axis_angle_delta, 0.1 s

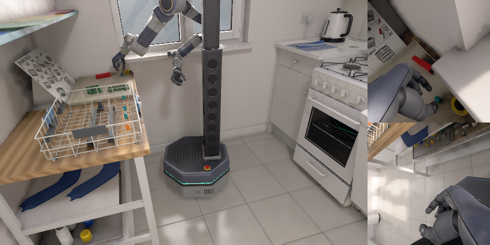R 69 -4 828, -60 77 -22, 67 33 -67, 12, tips 15 27 124, 15 66 125, 7 43 74, -10 41 66, -21 39 60. L 519 -189 877, 1 -14 -99, -100 -6 0, 12, tips 15 -28 124, 15 -66 125, 6 -44 75, -10 -41 66, -21 -39 60. Base. Camera -1 1399 1328, 5 -87 -50, -100 -2 -6

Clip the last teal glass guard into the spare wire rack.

right rotation: -0.75 -0.66 0.00 0.1; gripper: 1.2; thumb: 0.0 0.0 0.0; index: -0.1 -0.1 0.0; middle: 0.0 0.0 0.0; ring: 0.0 0.0 0.0; little: 0.0 0.0 0.0
left position: 0.0 -0.1 -0.3; gripper: 1.3; thumb: 0.0 0.1 0.0; index: 0.0 0.0 0.0; middle: 0.0 0.0 0.0; ring: 0.0 0.0 0.0; little: 0.0 0.0 0.0
base: 0.0 0.0 0.0
